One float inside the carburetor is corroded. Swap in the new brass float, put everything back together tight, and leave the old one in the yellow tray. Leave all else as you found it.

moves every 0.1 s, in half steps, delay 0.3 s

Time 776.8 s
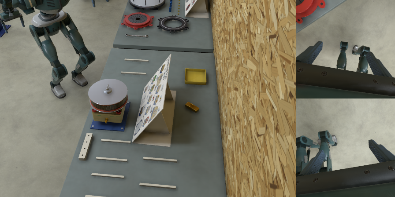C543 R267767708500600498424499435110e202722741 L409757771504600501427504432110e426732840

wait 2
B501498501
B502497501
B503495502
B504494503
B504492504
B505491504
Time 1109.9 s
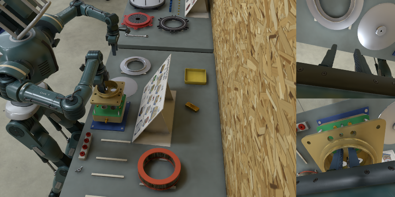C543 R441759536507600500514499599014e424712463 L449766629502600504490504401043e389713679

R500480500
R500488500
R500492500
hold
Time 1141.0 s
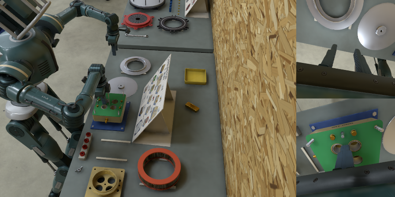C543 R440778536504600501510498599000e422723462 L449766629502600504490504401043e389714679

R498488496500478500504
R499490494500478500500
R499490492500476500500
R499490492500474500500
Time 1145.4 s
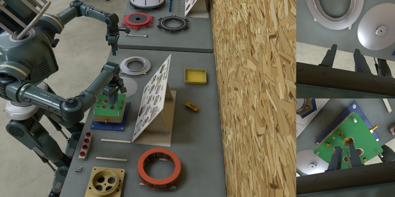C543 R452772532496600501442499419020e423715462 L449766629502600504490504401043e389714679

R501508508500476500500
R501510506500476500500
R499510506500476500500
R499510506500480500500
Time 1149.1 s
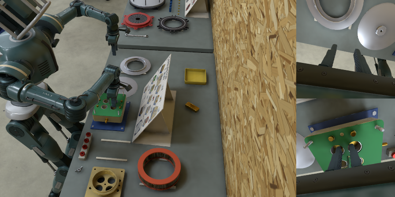C543 R451780535497600499485499401019e424718466 L449766629502600504490504401043e389714679

hold
hold
hold
hold
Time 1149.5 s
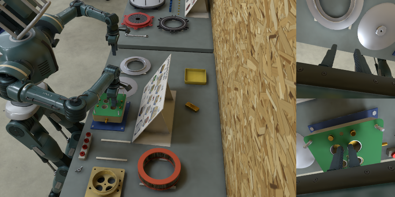C543 R451780535497600499485499401014e424718466 L449766629502600504490504401043e389714679

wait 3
R500500500
R500498500
hold
R498496500
hold
R500498500
R500498500
R500496500
hold
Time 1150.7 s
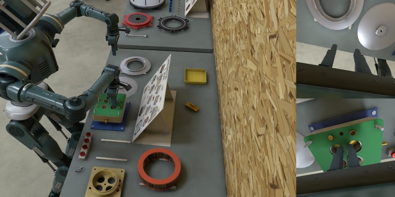C543 R451779535497600499485499401014e424718466 L449766629502600504490504401043e389714679

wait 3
R500498500
hold
R500496500
R500494500
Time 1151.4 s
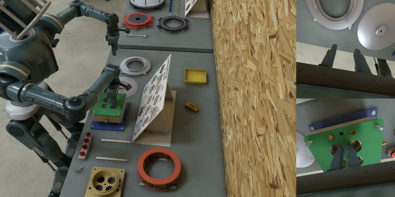C543 R451779535497600499485499401014e424718466 L449766629502600504490504401043e389714679

R500494500
R500494502
R500492502
R500492500
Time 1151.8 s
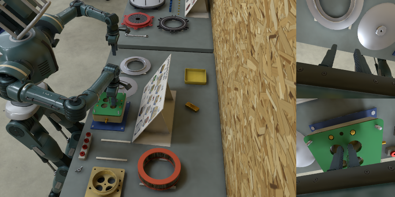C543 R451778535497600499485499401014e424718466 L449766629502600504490504401043e389714679

R500494500
R500494500
R500494500
R500494500
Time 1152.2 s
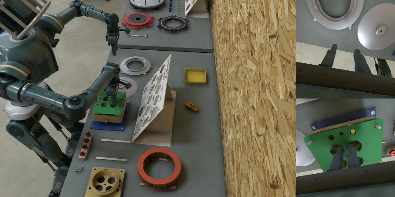C543 R451776535497600499485499401014e424717466 L449766629502600504490504401043e389714679

R500494500
R500492500
R500492500
R500494498
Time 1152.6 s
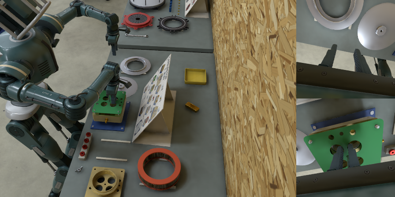C543 R451775535497600499485499401014e424716466 L449766629502600504490504401043e389714679

R500494498
R500492500
R500492502
R498494500
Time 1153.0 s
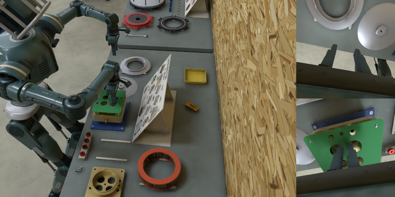C543 R451774535497600499485499401014e424715466 L449766629502600504490504401043e389714679

R500494500
R500492500
R500492500
R500494500
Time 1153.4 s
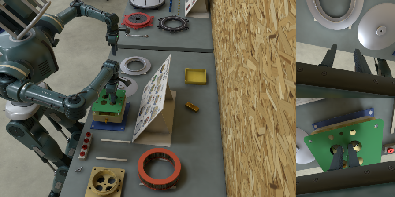C543 R451772535497600499485499401014e424715466 L449766629502600504490504401043e389714679

R500496500
R500496500
R500496500
hold
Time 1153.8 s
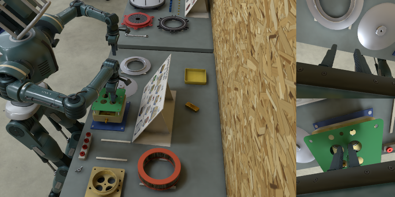C543 R451771535497600499485499401014e425714466 L449766629502600504490504401043e389714679

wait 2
R500498500
R500496500
R500494500
R500494500
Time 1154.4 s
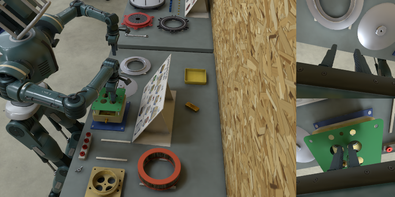C543 R451770535497600499485499401014e425714466 L449766629502600504490504401043e389714679

R500492500
R500490500
R500488500
R500488500
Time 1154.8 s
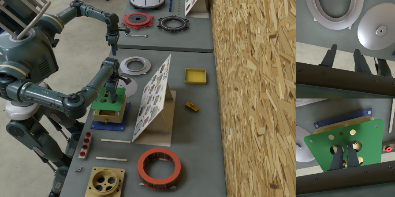C543 R451769535497600499485499401014e425713466 L449766629502600504490504401043e389714679

R500490500
R500490500
R500490500
R500490500
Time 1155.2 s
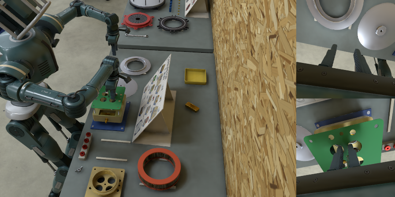C543 R451767535497600499485499401014e425712466 L449766629502600504490504401043e389714679

R500488500
R500488500
R500490500
R500490500
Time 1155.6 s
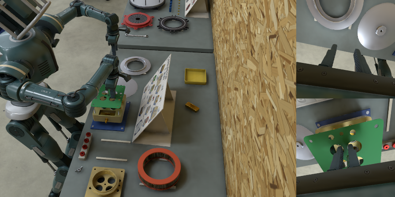C543 R451765535497600499485499401014e425711466 L449766629502600504490504401043e389714679

R500490500
R500490500
R500490500
R500490502
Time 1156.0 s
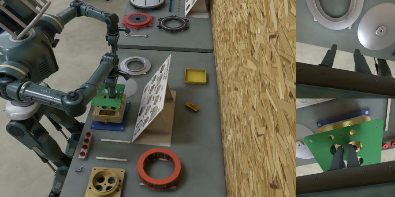C543 R451762535497600499485499401014e425710466 L449766629502600504490504401043e389714679

R500488502
R500488500
R500490500
R500490500
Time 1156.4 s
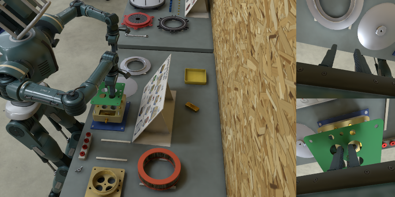C543 R451760535497600499485499401014e425709466 L449766629502600504490504401043e389714679

R500490500
R500492500
R500494500
hold
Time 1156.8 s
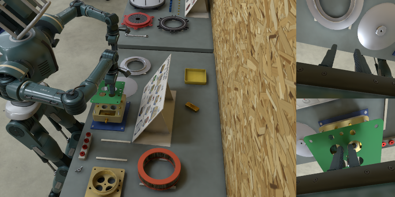C543 R451758535497600499485499401014e425707466 L449766629502600504490504401043e389714679

hold
hold
hold
R500498498
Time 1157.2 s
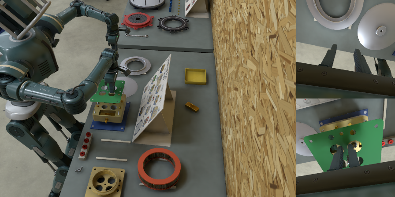C543 R451756535497600499485499401014e425707466 L449766629502600504490504401043e389714679

R500496498
R500494498
R500492500
R500490500
R498488500
R498488500
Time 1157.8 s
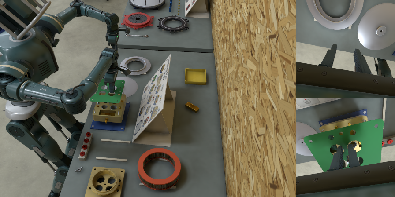C543 R451755535497600499485499401014e425706466 L449766629502600504490504401043e389714679

R500488500
R500486500
R500486500
R500488500
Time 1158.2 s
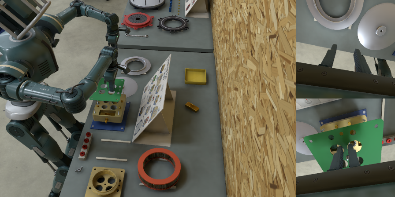C543 R451753535497600499485499401014e425705466 L449766629502600504490504401043e389714679

R500488500
R500488500
R500490500
R500490500e500488500
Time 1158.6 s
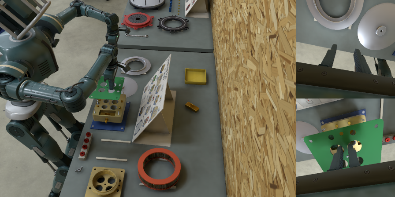C543 R451750535497600499485499401014e425704466 L449766629502600504490504401043e389714679

R500492500
R500496500
hold
hold
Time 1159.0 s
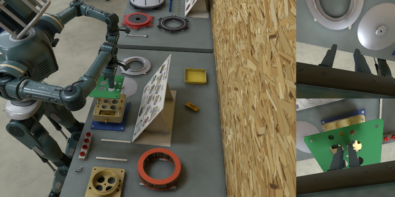C543 R451748535497600499485499401014e425702466 L449765629502600504490504401043e389714679

R500496500
R500492500
R502490496
R501488490
R500488478
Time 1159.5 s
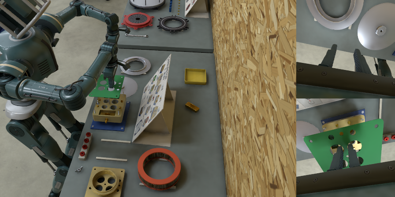C543 R451747535497600499485499401014e425701466 L449766629502600504490504401043e389713679

R499492468
R498496460
R498498456
R498498454
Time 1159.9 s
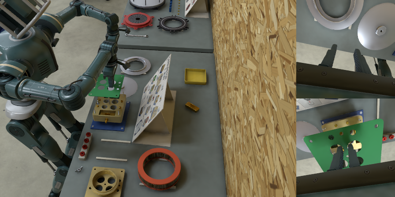C543 R451745533497600499485499401014e424700464 L449766629502600504490504401043e389713679

R497498452
R497498452
R498500454
R500504454
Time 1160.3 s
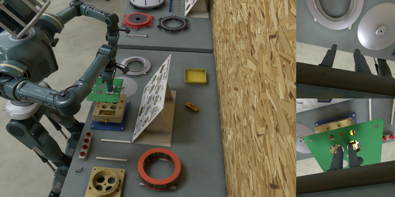C543 R451744523497600499485499401014e420701456 L449766629502600504490504401043e389713679

R502508454
R504516455
R506526457
R508534457
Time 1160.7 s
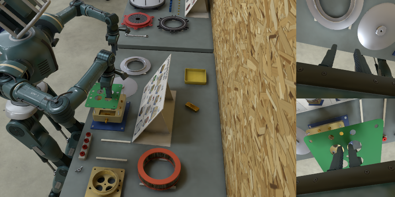C543 R450744512497600499485499401014e416702448 L449766629502600504490504401043e389713679

R510538459
R512538459
R510538457
R510538457
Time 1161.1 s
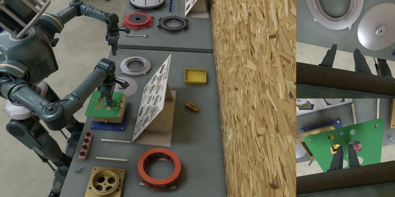C543 R451750503497600499485499401014e411705442 L449766629502600504490504401043e389713679

R510540457
R510540457
R510538459
R510538461
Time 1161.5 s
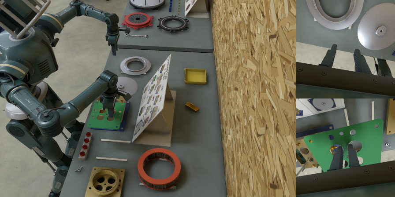C543 R454758493497600499485499401014e407709437 L449766629502600504490504401043e389713679

R507540465
R505540473
R506540479
R506540483
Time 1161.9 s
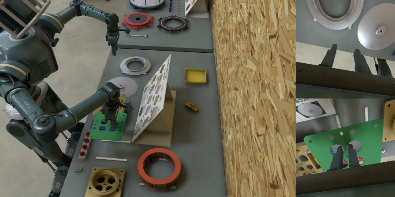C543 R456767484497600499485499401014e403712434 L449766629502600504490504401043e389713679

R505540485
R505540487
R503542490
R503540492
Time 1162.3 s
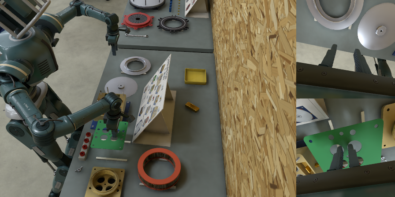C543 R457776479497600499485499401014e401716433 L449766629502600504490504401043e389713679

R503538492
R503532494
R502528496e502504502
R502524500
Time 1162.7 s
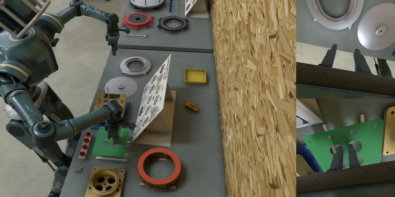C543 R458786476497600499485499401014e401719433 L449766629502600504490504401043e389713679

R502518502
R500514500
R500508500
hold
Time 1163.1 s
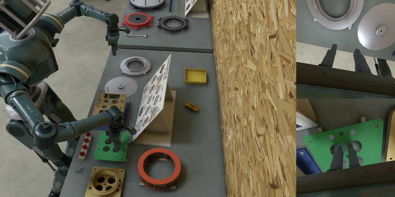C543 R459792476497600499485499401014e401721434 L449766629502600504490504401043e389714679

hold
hold
R500502500
R500504500
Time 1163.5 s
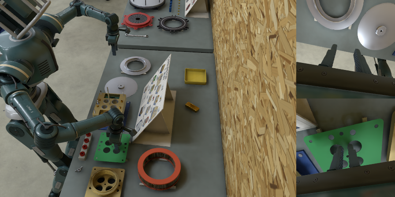C543 R459794476497600499485499401014e401722434 L449766629502600504490504401043e389714679

R500508500
R500510500
R498512500
R498512500
R500512500
